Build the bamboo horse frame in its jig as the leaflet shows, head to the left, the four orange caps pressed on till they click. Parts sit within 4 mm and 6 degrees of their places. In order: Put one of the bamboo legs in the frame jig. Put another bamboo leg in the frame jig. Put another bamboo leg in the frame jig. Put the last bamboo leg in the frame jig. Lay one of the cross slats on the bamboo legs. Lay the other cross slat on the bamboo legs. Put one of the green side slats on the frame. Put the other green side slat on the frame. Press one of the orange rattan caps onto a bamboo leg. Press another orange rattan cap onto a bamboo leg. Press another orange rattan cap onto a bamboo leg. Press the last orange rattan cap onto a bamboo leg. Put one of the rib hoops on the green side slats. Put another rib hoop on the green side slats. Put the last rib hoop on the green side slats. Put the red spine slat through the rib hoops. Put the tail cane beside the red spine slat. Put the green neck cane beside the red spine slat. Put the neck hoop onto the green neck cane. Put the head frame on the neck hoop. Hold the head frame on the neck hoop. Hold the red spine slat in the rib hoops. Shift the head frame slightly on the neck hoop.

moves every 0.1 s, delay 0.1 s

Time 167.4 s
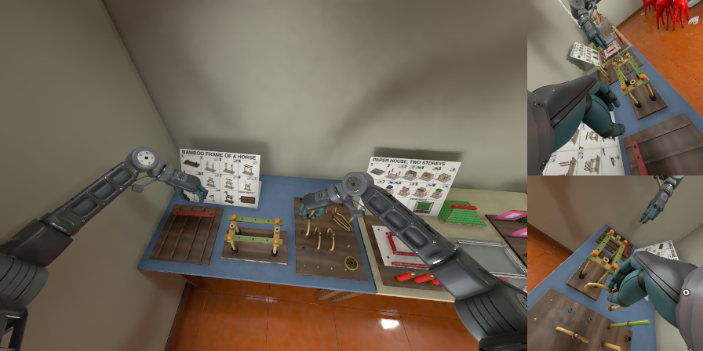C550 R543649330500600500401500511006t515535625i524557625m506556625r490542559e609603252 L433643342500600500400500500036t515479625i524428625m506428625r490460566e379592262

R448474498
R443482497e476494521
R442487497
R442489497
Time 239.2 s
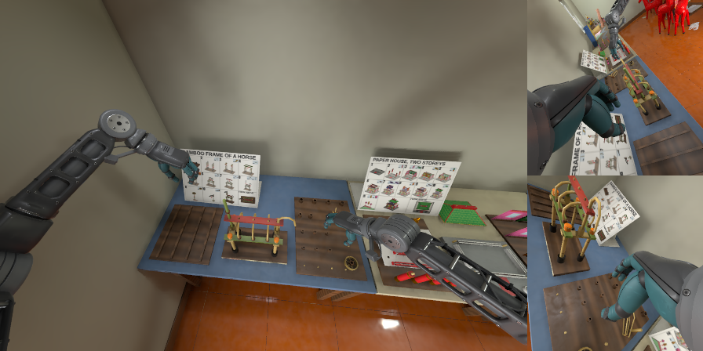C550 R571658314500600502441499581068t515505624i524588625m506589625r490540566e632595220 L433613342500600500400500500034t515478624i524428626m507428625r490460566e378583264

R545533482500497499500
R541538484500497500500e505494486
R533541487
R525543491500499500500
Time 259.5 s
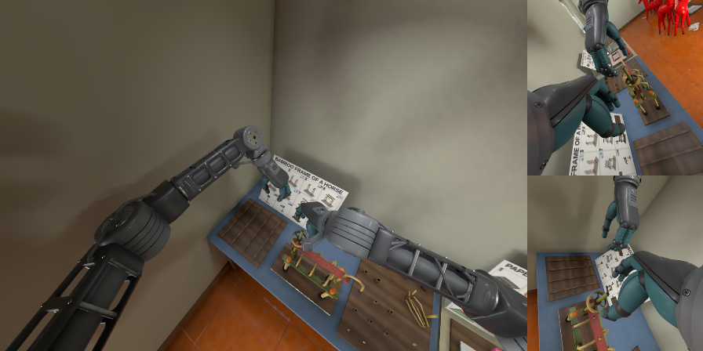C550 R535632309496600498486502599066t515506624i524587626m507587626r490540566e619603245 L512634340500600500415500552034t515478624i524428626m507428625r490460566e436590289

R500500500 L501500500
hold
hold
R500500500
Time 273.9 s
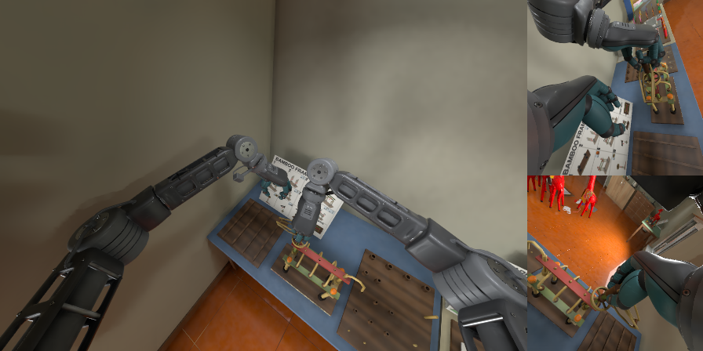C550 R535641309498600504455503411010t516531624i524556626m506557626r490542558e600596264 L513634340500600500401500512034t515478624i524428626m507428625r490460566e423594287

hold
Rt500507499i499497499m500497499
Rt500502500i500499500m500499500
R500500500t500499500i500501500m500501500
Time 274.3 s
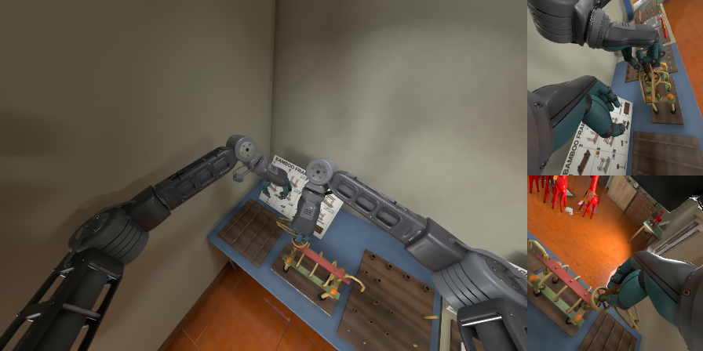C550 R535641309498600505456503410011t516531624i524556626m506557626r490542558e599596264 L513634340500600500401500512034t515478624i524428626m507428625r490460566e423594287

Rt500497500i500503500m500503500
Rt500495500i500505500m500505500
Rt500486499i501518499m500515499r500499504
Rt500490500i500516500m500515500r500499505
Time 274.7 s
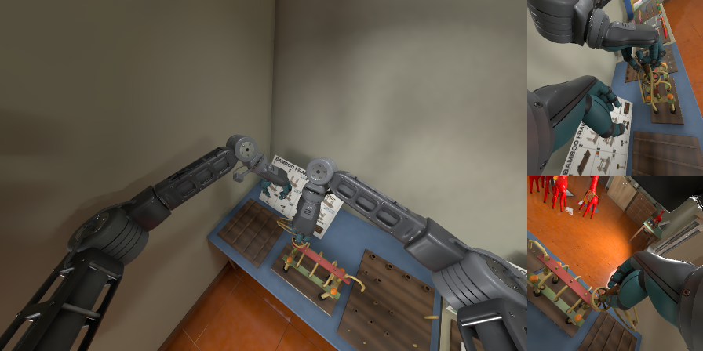C550 R535641309498600504456503410016t515528625i524559626m506560626r490542558e599596264 L512634340500600500401500512034t515478624i524428626m507428625r490460566e423594287

Rt500496500i499511500m500510500r500498506
Rr500499505
hold
hold
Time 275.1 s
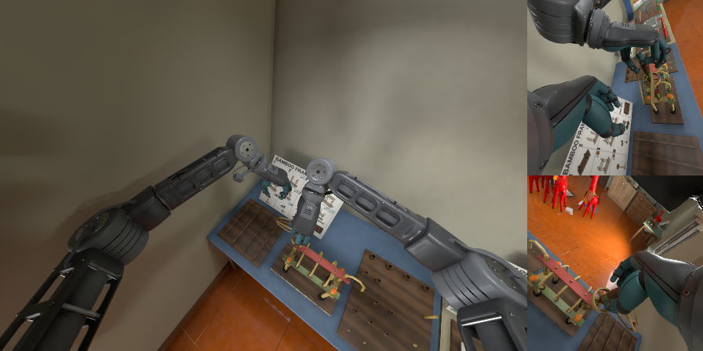C550 R535641309498600504456503410039t515519625i524574626m506573626r490540564e599596264 L512634340500600500401500512034t515478624i524428626m507428625r490460566e423594287

hold
R500499500
R500491500
R500480500
R501464500e503482503
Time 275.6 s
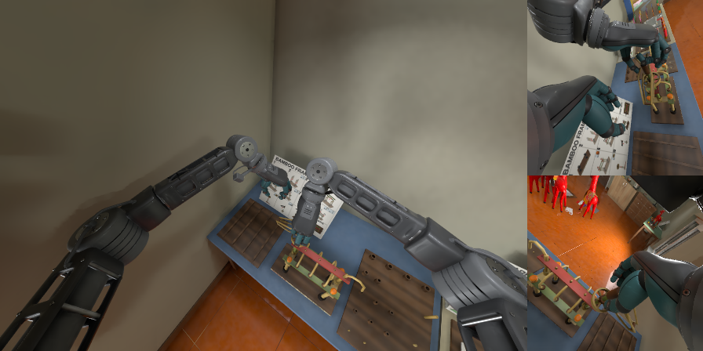C550 R535640309498600504456503410038t516520625i524574626m506573626r490540566e599596265 L512634340500600500401500512034t515478624i524428626m507428625r490460566e423594287

R503454497e507470503
R511456484e520470494
R520468468
R527486454
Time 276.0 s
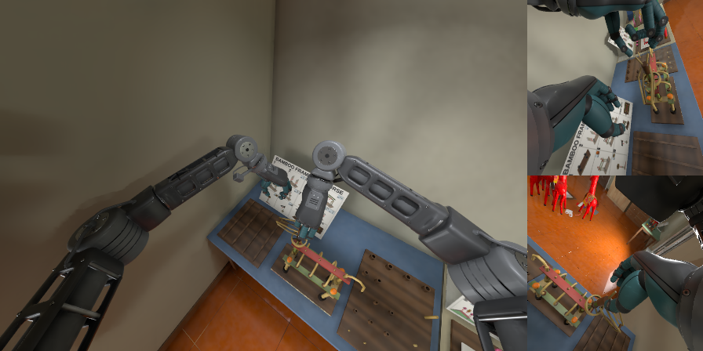C550 R536624307498600505456504410038t516520625i524574626m506573626r490540566e603586265 L512634341500600500401500512034t515478624i524428626m507428625r490460566e423594287

R529497449
R531504447
R531505446e540499456
R532504446e538495452
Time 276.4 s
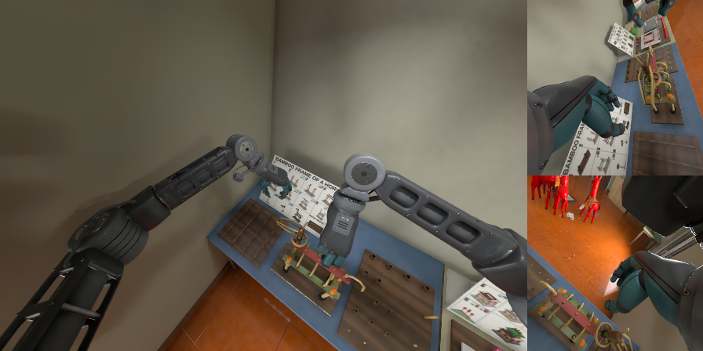C550 R544618284498600505457504410038t516520625i524574626m506573626r490540566e616583249 L508631337500600500401500511034t515478624i524428626m507428625r490460566e419591283

R531504447
R528504451
R524504458
R517502470
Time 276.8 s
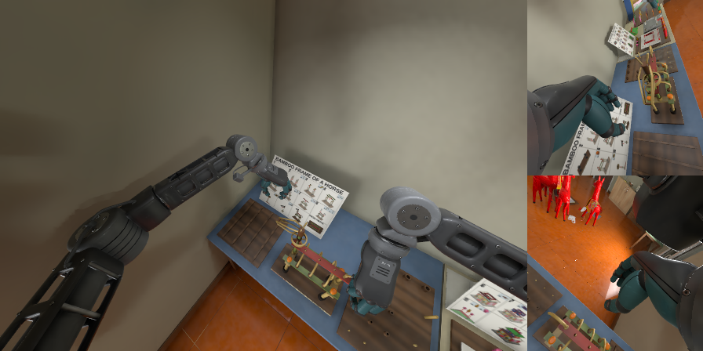C550 R559622266498600505456504410038t516520625i524574626m506573626r490540566e633584231 L513634340500600500401500512034t515478624i524428626m507428625r490460566e423594287

R511501482
R505501491
R503501495
hold
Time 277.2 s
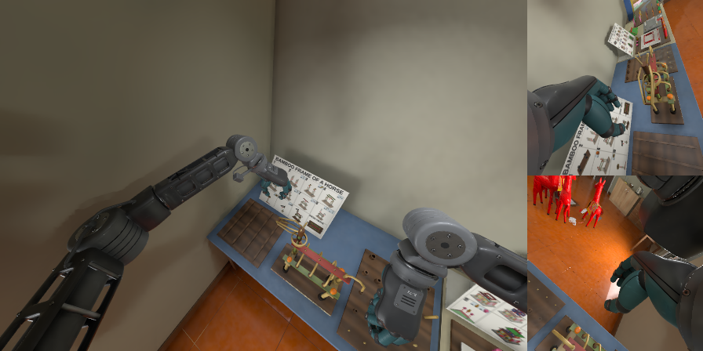C550 R564623256498600505456503410038t516520625i524574626m506573626r490540566e637582220 L512634340500600500401500512034t515478624i524428626m507428625r490460566e423594287

hold
hold
L504497494499496500500t500503500i500497499m500497500e494496499
L509494487499491499500
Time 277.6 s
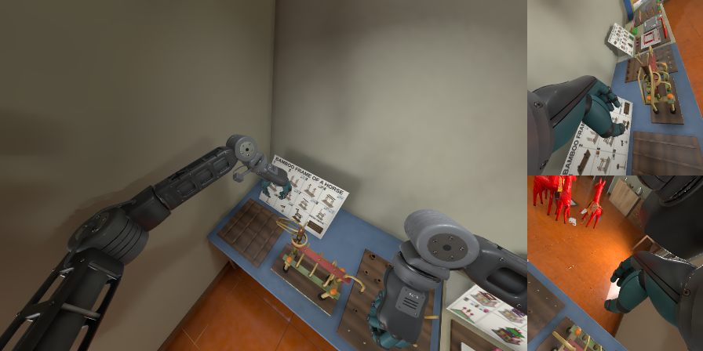C550 R564623256498600505456503410038t516520625i524574626m506573626r490540566e637582220 L512634340500600500401500512034t515478624i524428626m507428625r490460566e423594287

L515489477499485499500i500498500
L520485468498479499500
L525481460498474499500
L528479457498472498500
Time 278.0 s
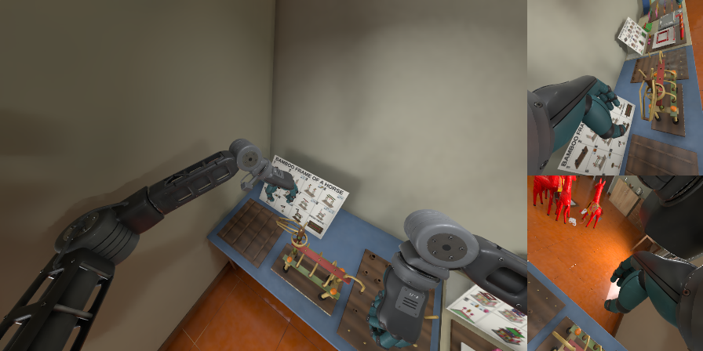C550 R564623256498600504456503410038t516520625i524574626m506573626r490540566e637582220 L518630332501600498400500493040t515480624i524426625m507425625r490460566e418593287

L528480457498471498500
L526483459497473498500
L520494468497479498500
L513506479498486499500
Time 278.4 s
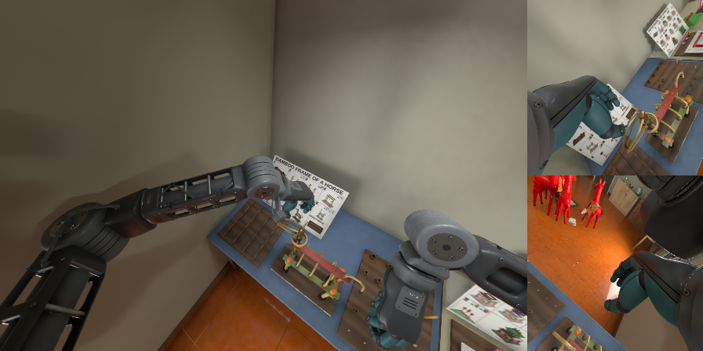C550 R564623256498600504456503410038t516520625i524574626m506573626r490540566e637582220 L528622315503600497410502455040t515480624i524426625m507425625r490460566e417588287

L506511490
L503509496
L501506500
L500504500
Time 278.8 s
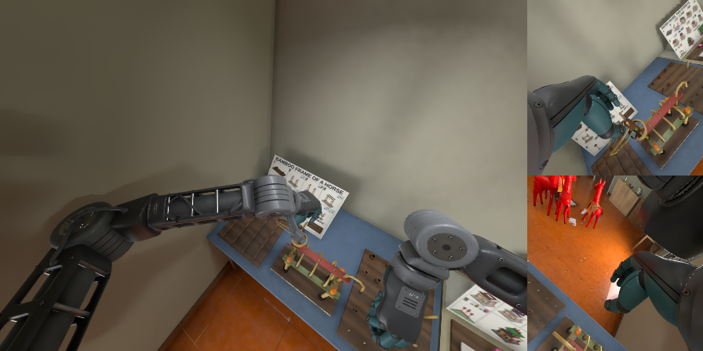C550 R564623256498600504456503410038t516520625i524574626m506573626r490540566e637582220 L532625309505600496417502445040t515480624i524426626m507425625r490460566e419589288

hold
hold
hold
L500510500e498502499
L500520499500499499500e498507498
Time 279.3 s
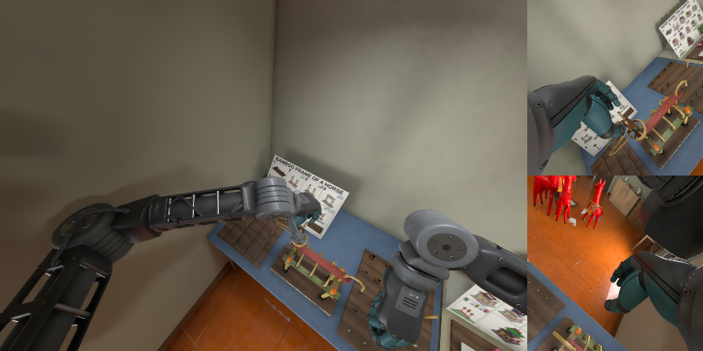C550 R564623256498600505456503410038t516520625i524574626m506573626r490540566e637582220 L532626309505600496417502445040t515480624i524426626m507425625r490460566e419590287

L501528498e498512497
L502530498e500514497
L502527499
L501521499
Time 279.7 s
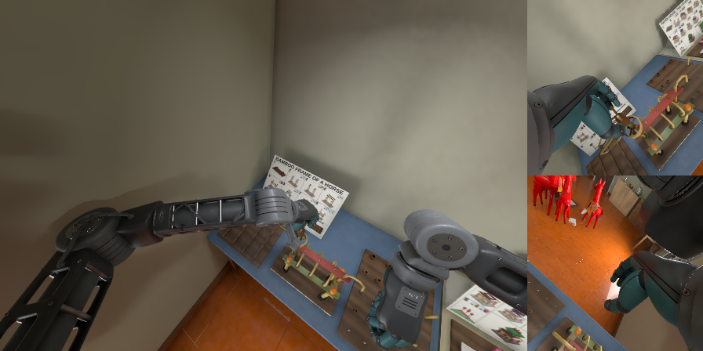C550 R564623256498600504456503410038t516520625i524574626m506573626r490540566e637582220 L532636308506600496417502444040t515480624i524426626m507425625r490460566e419594286

L500512499
hold
hold
Lt500495500i500506500m500505500
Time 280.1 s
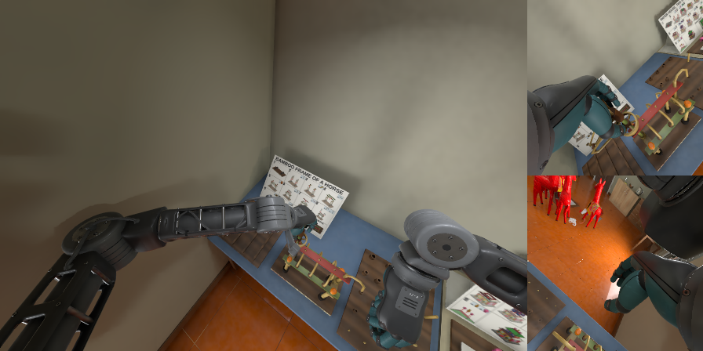C550 R564623256498600505456503410038t516520625i524574626m506573626r490540566e637582220 L532641308506600496417502444040t515480624i524426625m507425625r490460566e419597286

hold
Lt500495500
Lt500496500i499506500m500505500
Lt500497500i500506500m500505500
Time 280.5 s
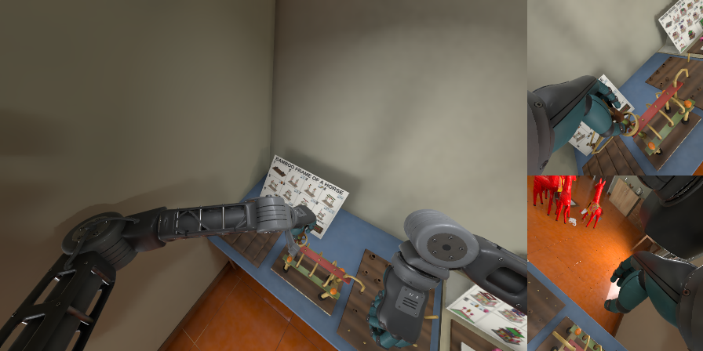C550 R564623256498600505456503410038t516520625i524574626m506573626r490540566e637582220 L532641308506600496417502444030t515476624i524432626m507430625r490460566e419597286

Lt500497500i500506500
Lt500496500i500506500m500505500
Lt500496500i500506500m500505500
Lt500496500i500506500
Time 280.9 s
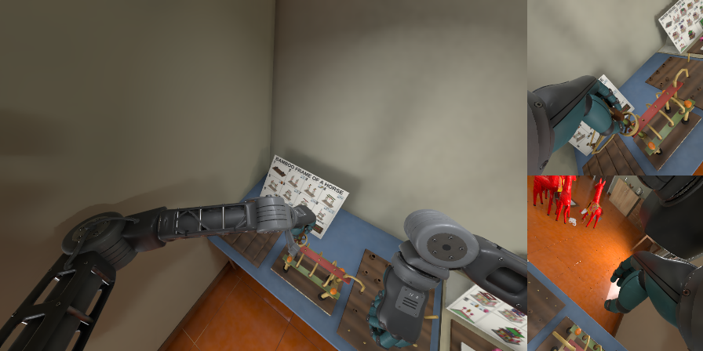C550 R564623256498600505456503410038t516520625i524574626m506573626r490540566e637582220 L532641308506600496417502444021t515472624i524438626m507435625r490460566e419597286

Lt500496500i500506500m500505500
Lt500496500i500506499m500505500
Lt500499500i499502499m499500500
Lt500495499i499503499m499501499r500500499
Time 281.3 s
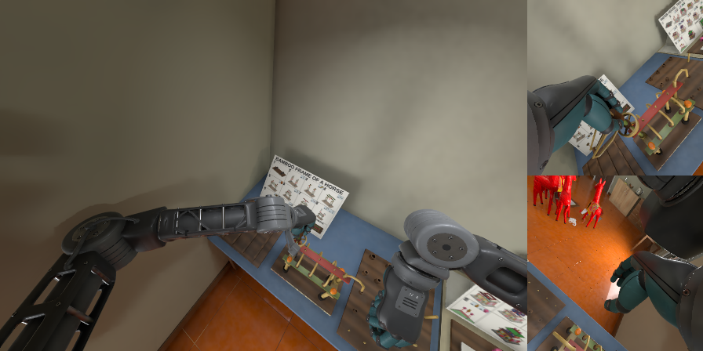C550 R564623256498600505456503410038t516520625i524574626m506573626r490540566e637582220 L532641308506600496417502444012t515470625i525445626m507441626r490460566e419597286

Lt501492498m500501499r500500497
Li499504499m500503499
Lt501495499r500500497
Lr500500497
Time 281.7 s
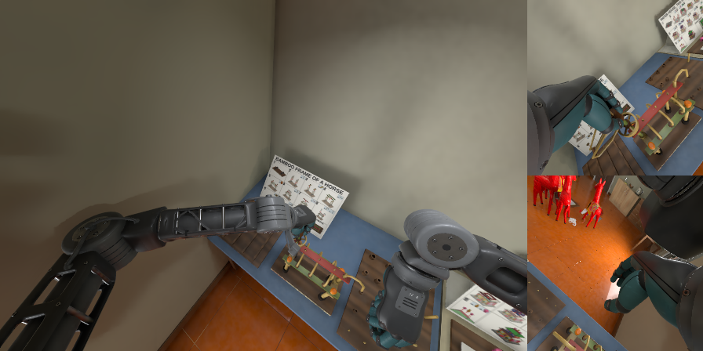C550 R564623256498600505456503410038t516520625i524574626m506573626r490540566e637582220 L532641308506600496417502444012t515468624i524444626m506440625r490460563e419597286

L501500500r500499498
L502500499
L504500499
L504500499
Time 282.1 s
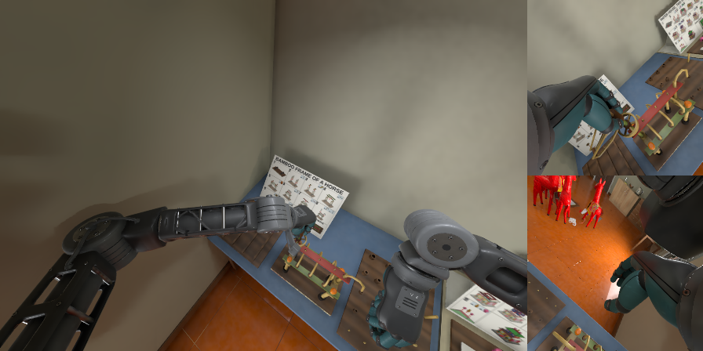C550 R564623256498600505456503410038t516520625i524574626m506573626r490540566e637582220 L533641308506600496417502444012t515469625i524445626m506440625r490459561e419597286

L504500499
L503500498
L502500499t500494498r500500499
L500500500
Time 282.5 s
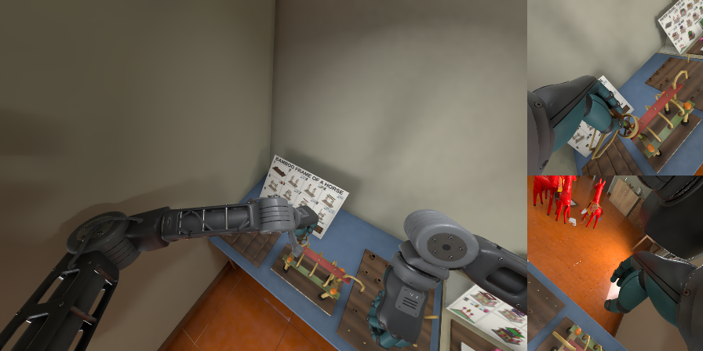C550 R564623256498600505456503410038t516520625i524574626m506573626r490540566e637582220 L534641307506600496417502444012t515469625i524445626m506440625r490459561e421597286

L499500501
L499500501
L499500501t501494499
Lm500503499r499499499
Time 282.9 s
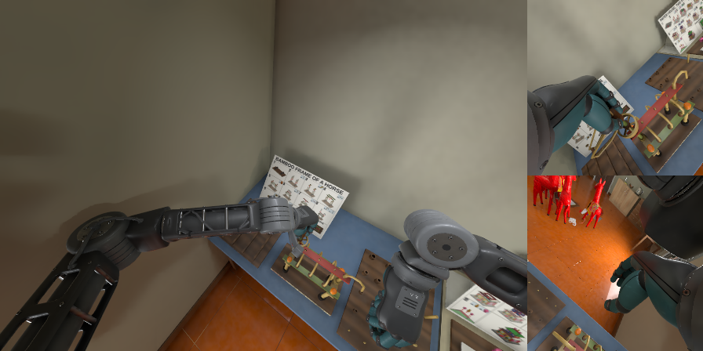C550 R564623256498600505456503410038t516520625i524574626m506573626r490540566e637582220 L534641307506600496417502444011t515469624i524445626m506440625r490459560e421597286

hold
hold
Lt500497499i500502499m500502499
Lt500500499i500501500m500500499r501501501
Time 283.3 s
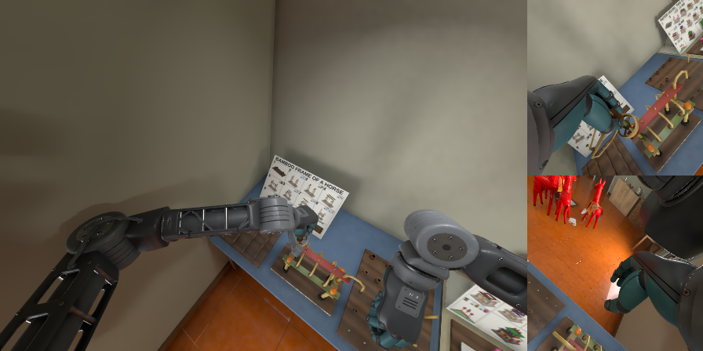C550 R564623256498600505456503410038t516520625i524574626m506573626r490540566e637582220 L534641308506600496417502444011t515469624i524445626m506440625r489458559e420597286

L500499500t500502500i500498500m500498500
Lt500504500i500495500m500495500
Lt500510500i501483500m500489500r500500502
Lt500512500i499484499m500488500r500501504
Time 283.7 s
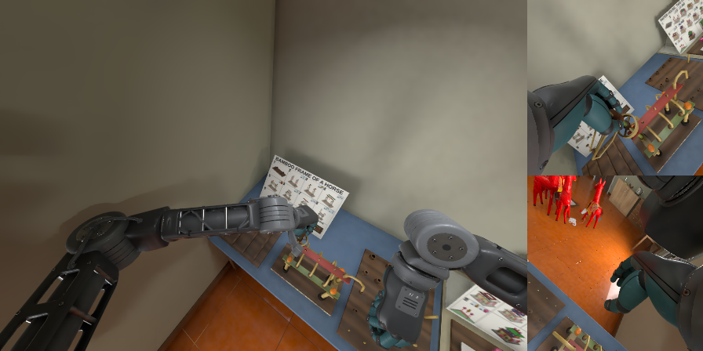C550 R564623256498600505456503410038t516520625i524574626m506573626r490540566e637582220 L534641308506600496417502444021t514473624i524439626m506435625r490459560e420597286

Lt501507500i499487499r500501504
Lr500501504
Lt500499500i500499500m500499500
Lt500499500
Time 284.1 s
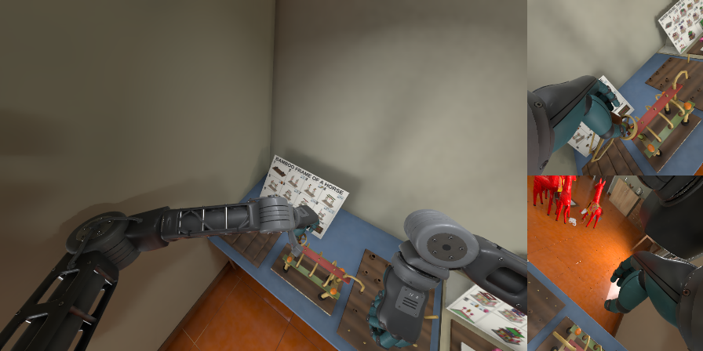C550 R564623256498600505456503410038t516520625i524574626m506573626r490540566e637582220 L534641308506600496417502444039t515481624i523426625m506426625r490460565e420597286

hold
Lr500500501
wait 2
L497500502
L495500503t500495500i500504500m500505500
hold
Li500504500m500505500
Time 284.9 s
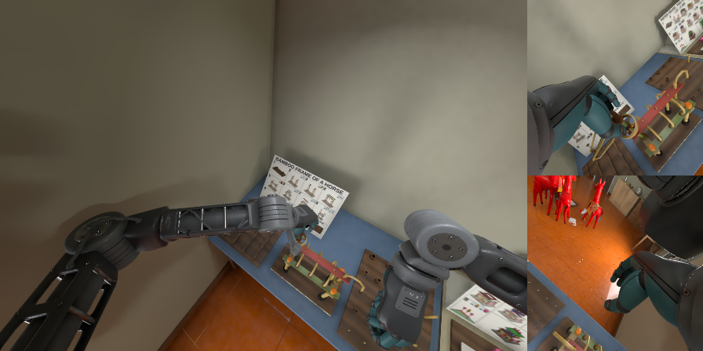C550 R564623256498600505456503410038t516520625i524574626m506573626r490540566e637582220 L533641308506600496417502444037t515479624i523428625m506427625r490460566e420597286

Lt500496500i500504500m500505500
Lt500496500i500504500m500505500
Lt500496500i500504500m500505500
Lt500496500i500504500m500505500
